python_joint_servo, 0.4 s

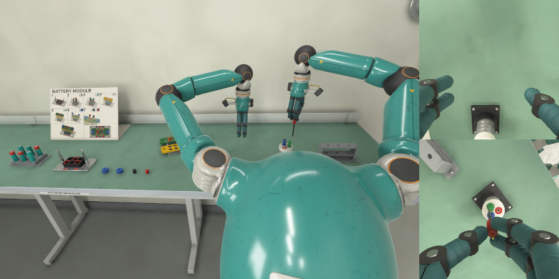R joints 141 53 -80 91 -61 99 103, 468 -55 237, 0 0 -100, -85 52 0, 1, tips 0 -10 145, 12 10 146, -12 8 147. L joints 130 70 -78 105 -67 96 66, 469 159 177, 0 0 -100, 100 1 0, 85, tips 0 52 146, 12 -50 146, -12 -50 146. Torso joints 389. Camera -411 143 645, 84 16 -51, 15 -99 -5
right.servo_j([2.467, 0.920, -1.401, 1.587, -1.061, 1.726, 1.796])
right.gripper.move(0.001)
right.move_thumb(0.000, -0.010, 0.145)
right.move_index(0.012, 0.010, 0.146)
right.move_middle(-0.012, 0.008, 0.147)
left.servo_j([2.277, 1.216, -1.364, 1.838, -1.165, 1.679, 1.154])
left.gripper.move(0.085)
left.move_thumb(0.000, 0.052, 0.146)
left.move_index(0.012, -0.050, 0.146)
left.move_middle(-0.012, -0.050, 0.146)
torso.move(0.389)

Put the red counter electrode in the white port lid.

right.servo_j([2.485, 0.865, -1.418, 1.565, -1.048, 1.702, 1.823])
right.gripper.move(0.000)
right.move_thumb(0.000, -0.005, 0.143)
right.move_index(0.012, 0.005, 0.144)
right.move_middle(-0.012, 0.004, 0.145)
left.servo_j([2.272, 1.215, -1.366, 1.839, -1.167, 1.675, 1.153])
left.move_thumb(0.000, 0.052, 0.145)
left.move_index(0.012, -0.051, 0.146)
left.move_middle(-0.012, -0.051, 0.146)
torso.move(0.391)
